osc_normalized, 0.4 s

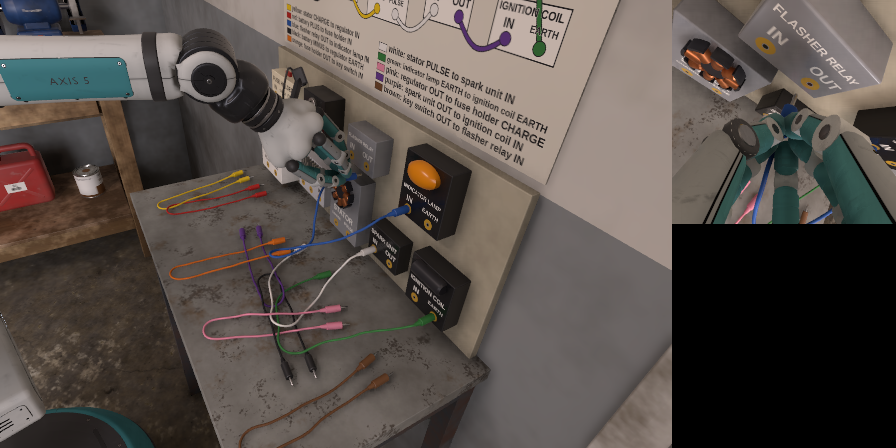R 650 -302 223, 67 -27 -69, -45 -89 -9, 7, tips 0 -10 149, 11 -3 149, 7 9 150, -6 12 149, -11 -4 149. Base. Camera 216 -711 553, 59 55 -59, 71 -70 5

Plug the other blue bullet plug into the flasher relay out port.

[0.000, 0.000, 0.000, 0.000, 0.000, 0.000, 1.00, 0.000, 0.017, -0.002, -0.028, 0.010, -0.004, -0.017, -0.020, -0.007, 0.019, -0.032, 0.006, 0.036, 0.011, 0.009, 0.000, 0.000, 0.000]
